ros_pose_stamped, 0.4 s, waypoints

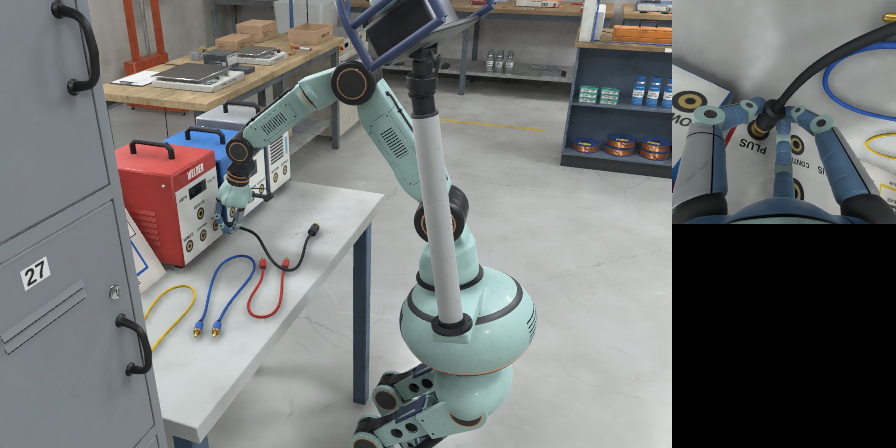R 534 42 926, 27 1 -96, -1 100 0, 12, tips 0 -31 146, 4 1 146, -5 2 147. Base. Camera -302 1352 1696, 33 -83 -45, -93 -36 -1
pose: {position: {x: 0.5335, y: 0.0420, z: 0.9257}, orientation: {x: -0.004, y: 0.991, z: 0.003, w: 0.134}}
gripper: {position: 0.0116}
thumb: {thumb_x: 0.0000, thumb_y: -0.0314, thumb_z: 0.1457}
index: {index_x: 0.0039, index_y: 0.0015, index_z: 0.1465}
middle: {middle_x: -0.0053, middle_y: 0.0022, middle_z: 0.1468}
base: {forward: 0.0000, left: 0.0000, turn_left: 0.000}

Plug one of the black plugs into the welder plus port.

pose: {position: {x: 0.5405, y: 0.0413, z: 0.9261}, orientation: {x: -0.004, y: 0.991, z: 0.002, w: 0.134}}
gripper: {position: 0.0343}
thumb: {thumb_x: 0.0000, thumb_y: -0.0004, thumb_z: 0.1307}
index: {index_x: -0.0331, index_y: -0.0194, index_z: 0.1065}
middle: {middle_x: 0.0325, middle_y: -0.0188, middle_z: 0.1069}
